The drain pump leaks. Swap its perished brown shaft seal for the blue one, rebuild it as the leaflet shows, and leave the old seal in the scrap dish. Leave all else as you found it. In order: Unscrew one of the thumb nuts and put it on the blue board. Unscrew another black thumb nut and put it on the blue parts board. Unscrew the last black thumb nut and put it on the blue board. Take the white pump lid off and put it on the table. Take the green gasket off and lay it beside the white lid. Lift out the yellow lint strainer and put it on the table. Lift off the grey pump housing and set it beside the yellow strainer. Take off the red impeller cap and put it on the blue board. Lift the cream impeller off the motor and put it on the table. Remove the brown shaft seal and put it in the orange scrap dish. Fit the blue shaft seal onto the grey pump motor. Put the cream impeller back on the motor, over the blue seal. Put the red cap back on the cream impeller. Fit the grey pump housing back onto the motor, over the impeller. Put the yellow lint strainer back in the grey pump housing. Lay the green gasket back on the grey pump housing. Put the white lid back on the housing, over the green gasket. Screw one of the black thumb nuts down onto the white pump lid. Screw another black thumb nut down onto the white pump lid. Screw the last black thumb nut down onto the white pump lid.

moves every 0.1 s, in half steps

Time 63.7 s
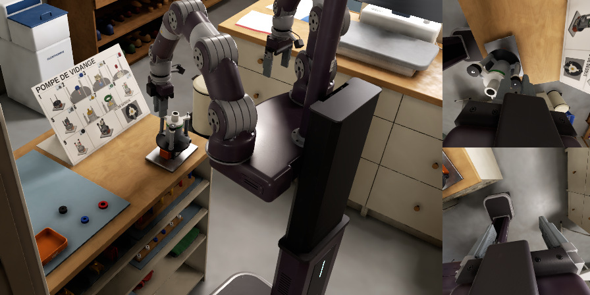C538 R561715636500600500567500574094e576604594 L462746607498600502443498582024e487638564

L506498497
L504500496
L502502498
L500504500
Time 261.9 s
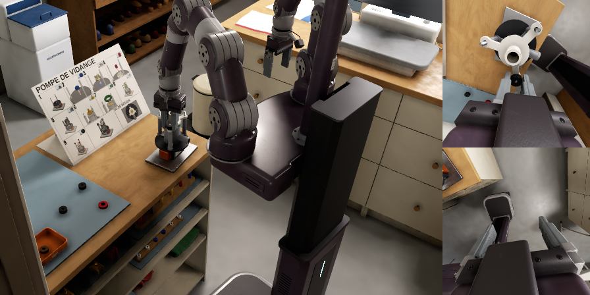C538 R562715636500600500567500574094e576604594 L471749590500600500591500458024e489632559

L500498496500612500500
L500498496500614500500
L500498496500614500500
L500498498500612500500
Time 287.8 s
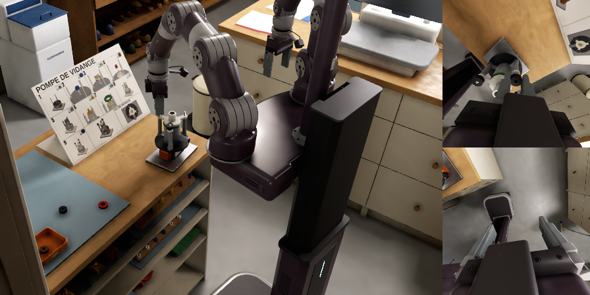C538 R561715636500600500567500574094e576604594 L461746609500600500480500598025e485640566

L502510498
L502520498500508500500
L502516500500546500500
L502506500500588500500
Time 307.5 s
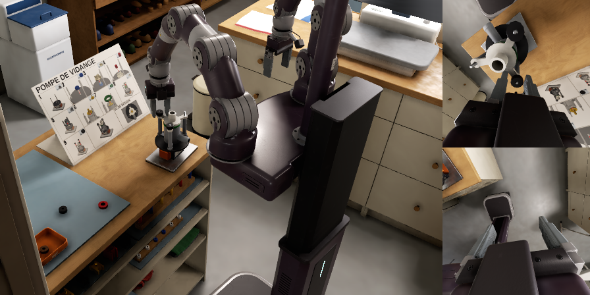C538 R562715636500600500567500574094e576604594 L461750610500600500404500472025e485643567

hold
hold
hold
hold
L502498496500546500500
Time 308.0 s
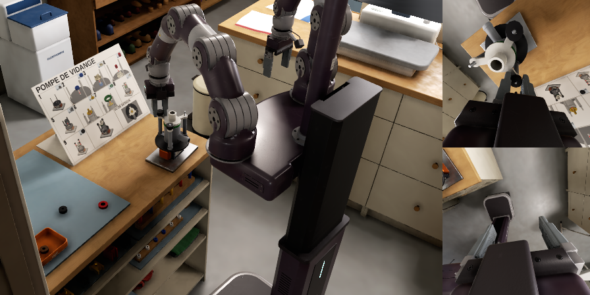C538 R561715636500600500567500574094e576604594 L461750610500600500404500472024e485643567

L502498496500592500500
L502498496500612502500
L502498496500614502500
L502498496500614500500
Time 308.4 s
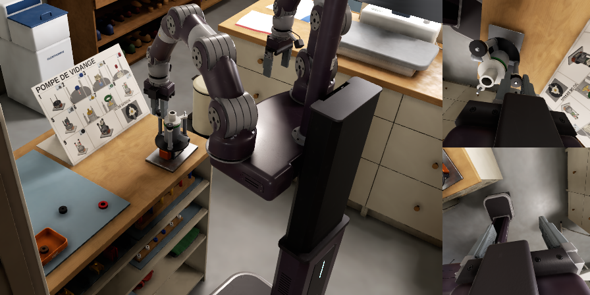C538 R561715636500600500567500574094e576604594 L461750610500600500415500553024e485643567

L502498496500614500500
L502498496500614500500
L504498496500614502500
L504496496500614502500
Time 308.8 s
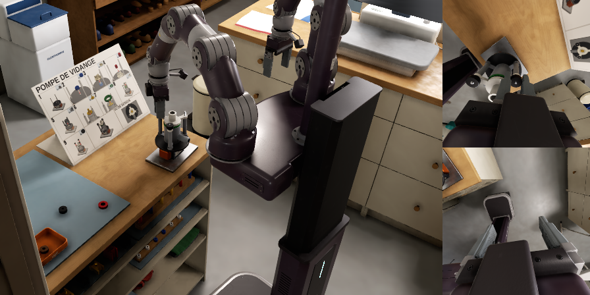C538 R561715636500600500567500574094e576604594 L461750610500600500481500598024e485643567

L504496498500616500500
L504496498500616500500
L504496498500614500500
L504498496500614500500
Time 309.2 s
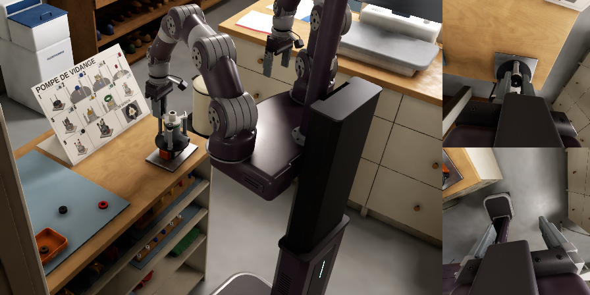C538 R561715636500600500567500574094e576604594 L461750610500600500552500586024e485643567

L504498496500614500500
L504498496500614500500
L504498496500614500500
L504498496500614500500
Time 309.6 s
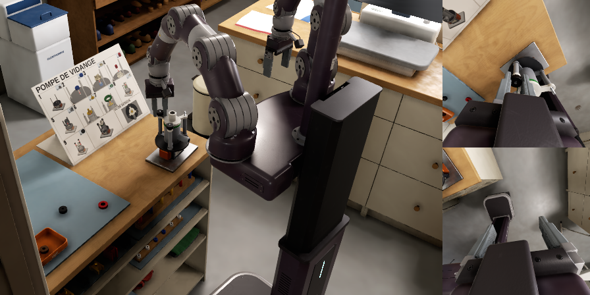C538 R561715636500600500567500574094e576604594 L461750610500600500600500509024e485643567

L504498496500614500500
L502498496500616500500
L503498494500616500500
L502498496500616502500
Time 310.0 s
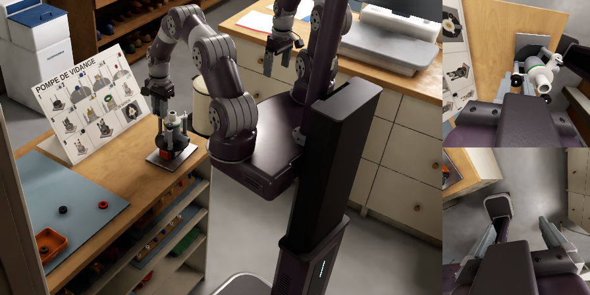C538 R562715636500600500567500574094e576604594 L461750610500600500575500434024e485643567

L502498496500616502500
L502498496500618500500
L502498496500610500515
L502498496500572500513
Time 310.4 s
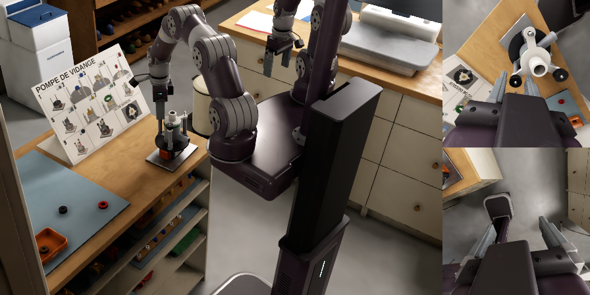C538 R562715636500600500567500574094e576604594 L461750610500600500507500400039e485643567

hold
L500498498500506500500
hold
hold
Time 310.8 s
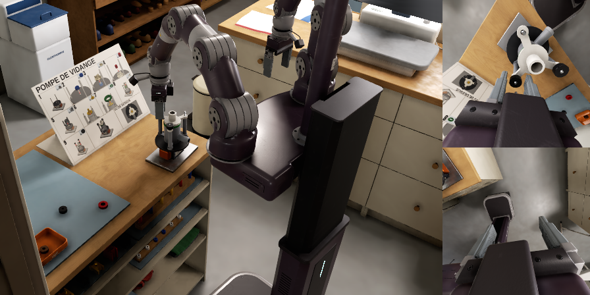C538 R562715636500600500567500574094e576604594 L461750610500600500501500400038e485643567

L498474498500484500500
L495450493500468500500
L484454478502462500500
L472474461500462500500
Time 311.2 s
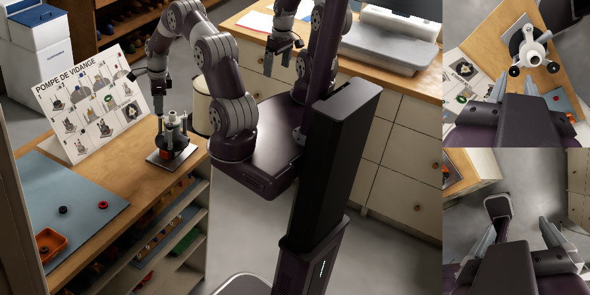C538 R562715636500600500567500574094e576604594 L459743607500600501522501402038e485638564

L458496445500462500500
L447512436500462500500
L446522429500462500500
L450524428498462500500
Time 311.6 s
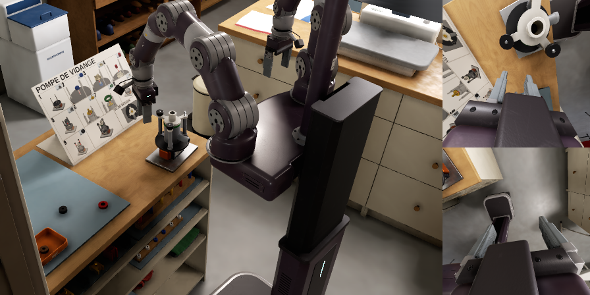C538 R561715636500600500567500574094e576604594 L450745596500600501545501411038e479636558

L452526430498462500500
L449526434500462502500
L449528434500462502500
L449530432500462500500
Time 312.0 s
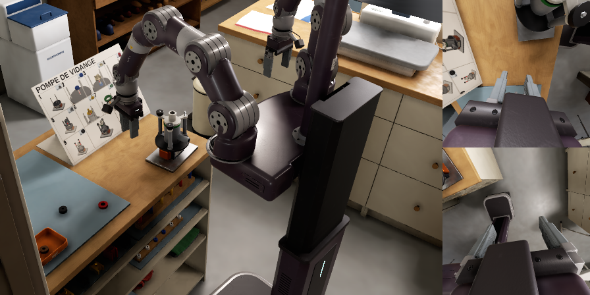C538 R562715636500600500567500574094e576604594 L438752580500600501571500430038e471639552

L449530432500462500500
L449530432500462502500
L449530432498462502500
L449530432498462502500
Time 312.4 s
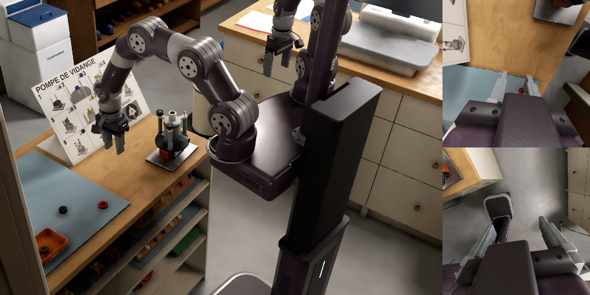C538 R561715636500600500567500574094e576604594 L427758565501600500588499453038e462644544

L449530432500462502500
L447530432500462502500
L449530432500462500500
L449530434500462502500
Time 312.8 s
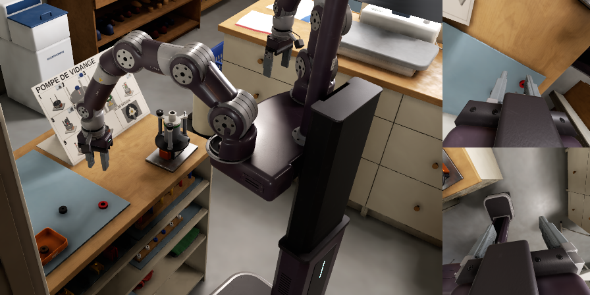C538 R561715636500600500567500574094e576604594 L416765551501600501598499479038e454651536

L449532434498462502500
Re500502500 L447530434498462502500e462538461
L447530434500462502500
L449532432500462502500
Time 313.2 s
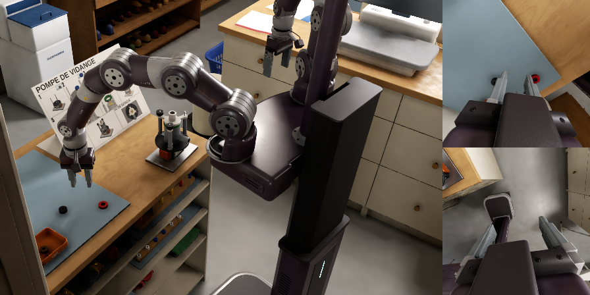C538 R561715636500600500567500574094e576604594 L406771539501600501600499504038e447659527

L447530432500464502500
L449528436500464502500
L458526449498462502500
L472524465498464502500
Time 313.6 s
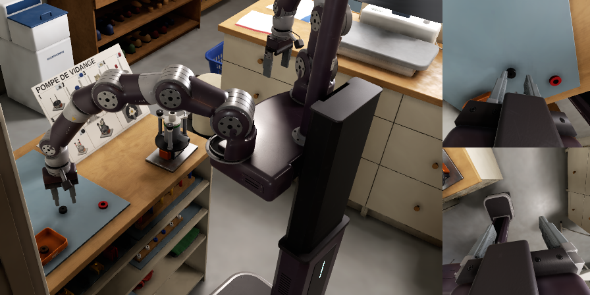C538 R561715635500600500567500574094e576604594 L395779525501600500594499534038e442669519

L486518482500474502500
L496510496500486502500
L500504500
hold
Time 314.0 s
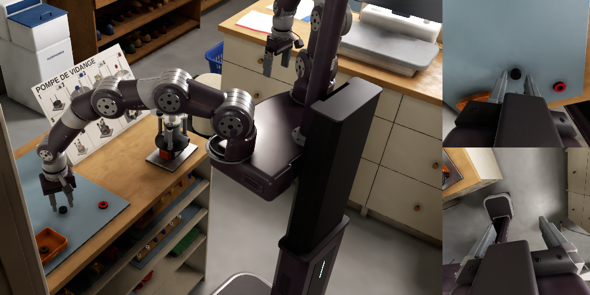C538 R561715635500600500567500574094e576604594 L394781523500600500590500543038e441674517

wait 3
L502496500
L504496502
hold
hold
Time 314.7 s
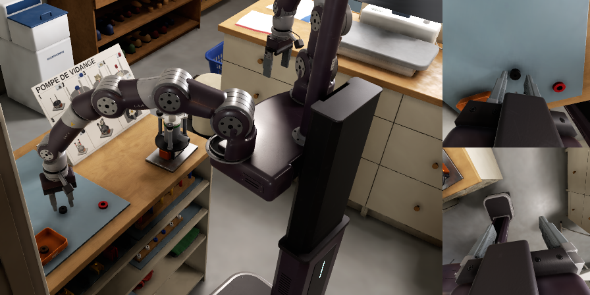C538 R561715635500600500567500574094e576604594 L394781524500600500590500543038e442673517

hold
L500512502
L500524502
L502524502500498500500
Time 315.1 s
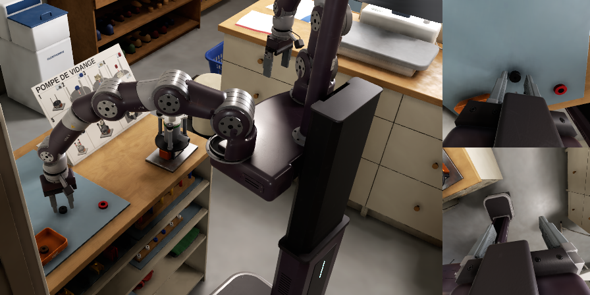C538 R561715635500600500567500574094e576604594 L394784524500600500590500543038e441676518

L500514500
L502506500
hold
hold
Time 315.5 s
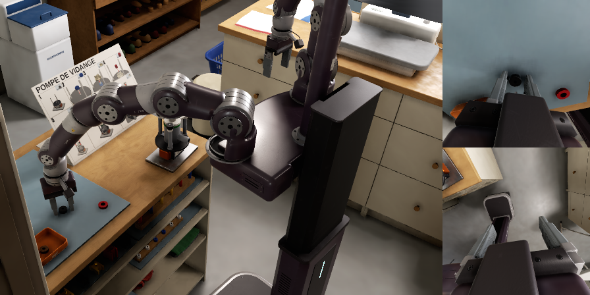C538 R561715635500600500567500574094e576604594 L393786524500600500590500544038e441679518

L502498498500500500462
hold
L502498500
hold
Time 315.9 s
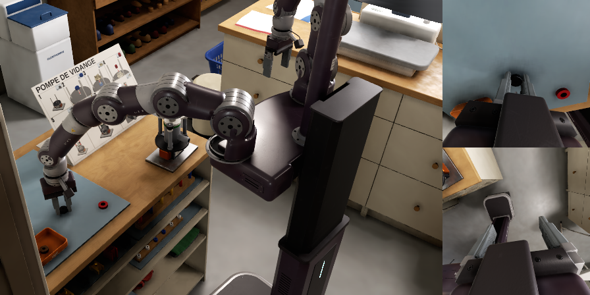C538 R561715635500600500567500574094e576604594 L393786524500600500590500544024e441679518

hold
hold
L515478512500492502500
L527458525500482502500
L543446543500478500500
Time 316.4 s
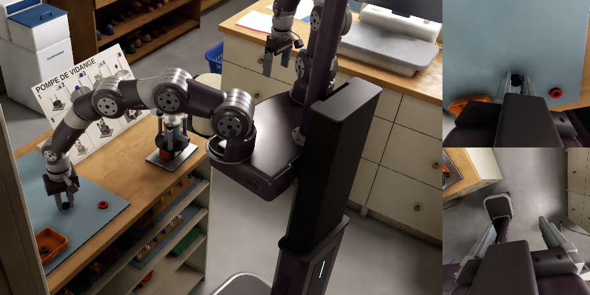C538 R561715635500600500567500574094e576604594 L396782527499600500587501549024e442673520

L560446557500478498500
L571450565500478498500
L577454567500478498500
L578454571500478498500
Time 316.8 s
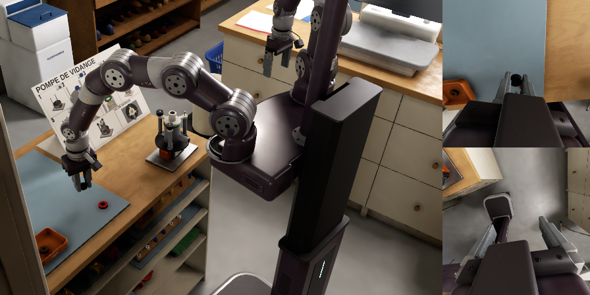C538 R561715636500600500567500574094e576604594 L409772540499600500578501563024e448658528

L576454573500478498500
L576454571502478498500
L577454569502478498500
L574454571500478498500
